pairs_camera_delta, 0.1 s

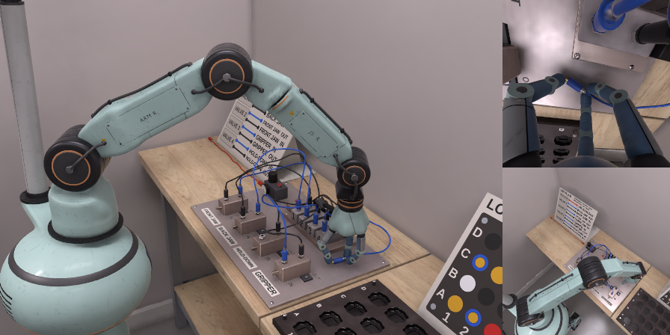R 235 219 1220, 4 87 48, 99 -11 12, 26, tips 0 -44 146, 9 4 148, -9 4 148. Camera 755, -2 -90 -44

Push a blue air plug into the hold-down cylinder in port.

position x=+0 y=-3 z=-1 grip=-3 thumb thumb_x=+0 thumb_y=+2 thumb_z=+1 index index_x=-2 index_y=-1 index_z=-1 middle middle_x=+1 middle_y=-1 middle_z=-1
